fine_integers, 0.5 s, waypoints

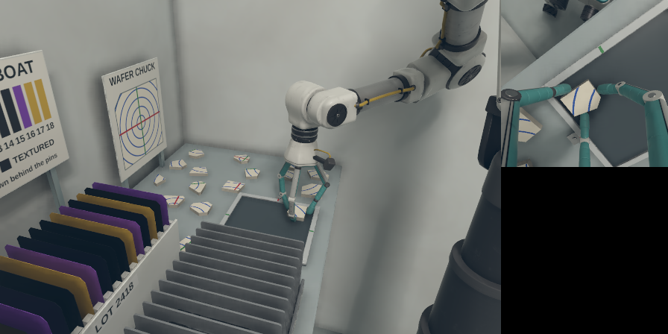R 164 -397 815, 0 0 -100, 100 -9 0, 48, tips 0 -31 199, 25 15 199, -27 16 199. Base. Camera 458 304 1337, -21 -86 -47, -97 23 1
16410,-39694,81513,23196,21164,47,4786,0,-3065,19897,2497,1498,19884,-2692,1580,19881,0,0,0

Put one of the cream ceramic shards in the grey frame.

16295,-39738,81614,23335,21292,-604,5527,0,-3302,19900,2804,1704,19834,-3002,1757,19888,-1,21,0
